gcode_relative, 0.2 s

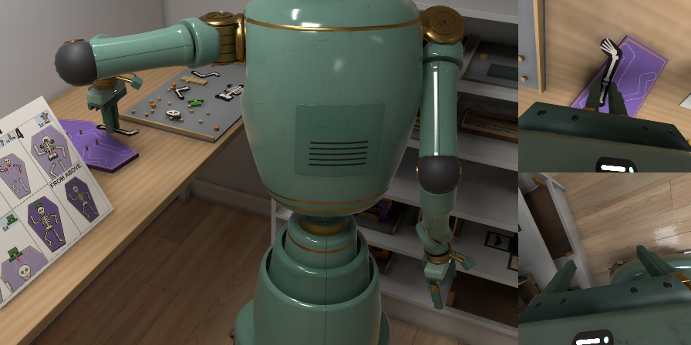R -30 -339 468, 0 -29 -96, -84 52 -16, 110. L 218 542 846, 0 -1 -100, -92 38 -1, 15. Base. Camera -1196 189 1648, 83 -2 -56, -3 -100 0

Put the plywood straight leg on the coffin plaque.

T2 G91 G1 X-16.2 Y10.1 Z0.2 A0.5 B0.0 C-4.3 S0.0
